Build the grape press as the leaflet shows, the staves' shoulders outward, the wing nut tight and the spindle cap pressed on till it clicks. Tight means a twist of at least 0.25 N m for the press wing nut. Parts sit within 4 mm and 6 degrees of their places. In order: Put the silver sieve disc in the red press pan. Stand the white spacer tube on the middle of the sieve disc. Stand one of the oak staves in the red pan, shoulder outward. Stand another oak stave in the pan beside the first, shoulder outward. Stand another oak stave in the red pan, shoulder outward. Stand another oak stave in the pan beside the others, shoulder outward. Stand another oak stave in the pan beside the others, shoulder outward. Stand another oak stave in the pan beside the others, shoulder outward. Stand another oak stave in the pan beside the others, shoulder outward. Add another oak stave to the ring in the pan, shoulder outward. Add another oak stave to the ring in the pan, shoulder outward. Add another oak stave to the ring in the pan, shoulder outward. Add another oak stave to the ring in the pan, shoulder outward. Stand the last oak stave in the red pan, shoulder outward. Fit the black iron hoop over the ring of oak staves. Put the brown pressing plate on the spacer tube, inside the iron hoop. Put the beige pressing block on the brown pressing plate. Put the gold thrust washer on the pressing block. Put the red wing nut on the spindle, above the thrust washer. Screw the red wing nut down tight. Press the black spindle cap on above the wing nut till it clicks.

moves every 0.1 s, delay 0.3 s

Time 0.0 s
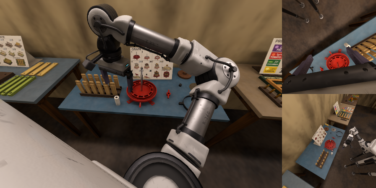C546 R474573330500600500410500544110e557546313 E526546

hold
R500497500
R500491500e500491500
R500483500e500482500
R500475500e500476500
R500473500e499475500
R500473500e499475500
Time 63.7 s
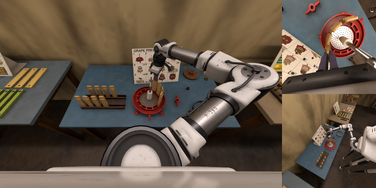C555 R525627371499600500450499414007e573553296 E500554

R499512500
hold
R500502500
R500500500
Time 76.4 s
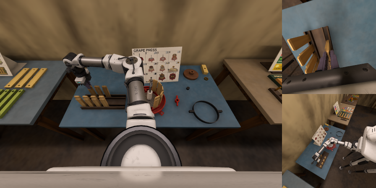C555 R404642366499600500500500600007e490575339 E500554

hold
R500486500
R501473502500501500500
R501469511500509500500
R502476521500518500500
R510486528500525500500
R522492529500530500500
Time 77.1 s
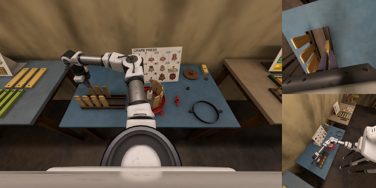C555 R404635366499600500502500600007e490571339 E500554

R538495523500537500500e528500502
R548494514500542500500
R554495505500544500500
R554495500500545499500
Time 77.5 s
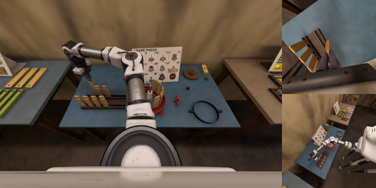C555 R410630377500600500538500593007e494569339 E500554

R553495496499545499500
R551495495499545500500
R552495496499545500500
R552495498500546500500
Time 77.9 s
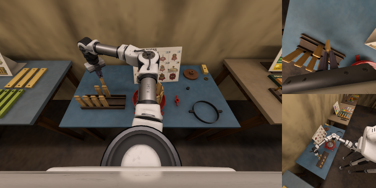C555 R428628379499600501580500560000e509567338 E500554

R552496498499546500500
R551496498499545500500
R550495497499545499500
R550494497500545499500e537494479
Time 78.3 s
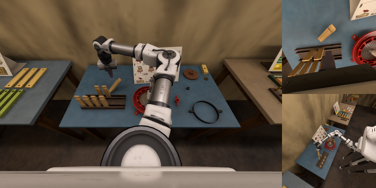C555 R452626378499600501600501494000e533563332 E500554

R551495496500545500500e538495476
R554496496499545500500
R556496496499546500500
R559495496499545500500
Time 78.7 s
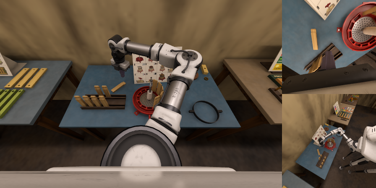C555 R472624376500600501577501437000e548561323 E500554

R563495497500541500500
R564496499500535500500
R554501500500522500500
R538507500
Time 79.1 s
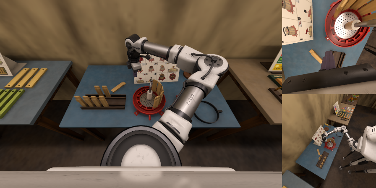C555 R495622375499600500525500403000e562557311 E500554

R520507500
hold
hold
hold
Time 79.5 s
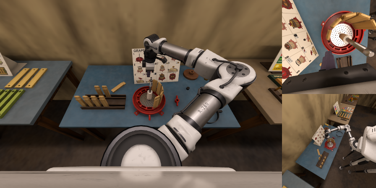C555 R514623375499600500499500400000e570557303 E500554

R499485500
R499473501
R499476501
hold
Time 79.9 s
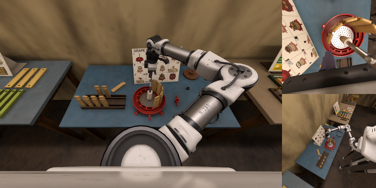C555 R515623375499600500500500400000e570557303 E500554

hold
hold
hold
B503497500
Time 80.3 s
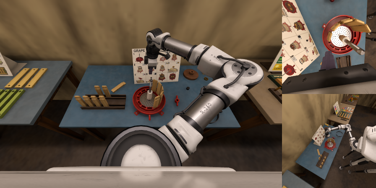C555 R515616375499600500500500400000e569553302 E500554

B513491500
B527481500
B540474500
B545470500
